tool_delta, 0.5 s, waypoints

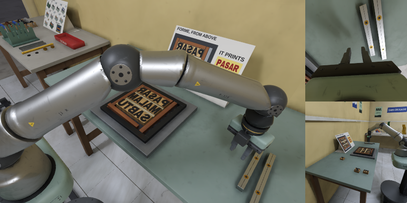R 281 511 332, -1 100 0, 56 1 -83, 32. Base. Camera 587, -1 66 75, 100 1 0

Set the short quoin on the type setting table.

R525551525499502473500
